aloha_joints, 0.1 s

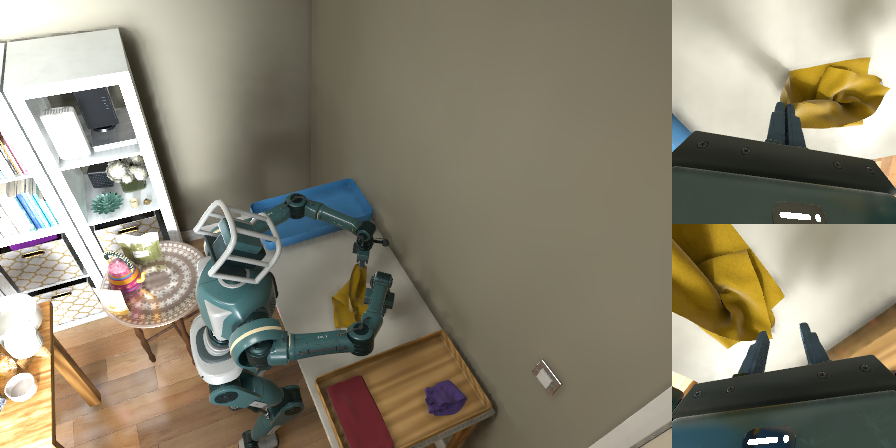R joints 92 17 -105 72 -84 77 -4, 540 -83 857, -1 -1 -100, 84 -54 0, 44. L joints 89 23 -92 70 -90 88 17, 564 128 906, 0 0 -100, -50 -87 0, 2. Torso joints 356. Base. Camera -37 -936 2451, 27 62 -73, 93 -36 4
[1.555, 0.402, -1.602, 1.215, -1.575, 1.531, 0.291, 0.02, 1.598, 0.302, -1.839, 1.249, -1.458, 1.348, -0.076, 0.40, 0.356, 0.000, 0.000, 0.000]

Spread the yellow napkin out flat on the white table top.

[1.552, 0.431, -1.602, 1.233, -1.578, 1.528, 0.174, 0.01, 1.570, 0.231, -1.836, 1.126, -1.455, 1.338, -0.002, 0.40, 0.356, 0.000, 0.000, 0.000]
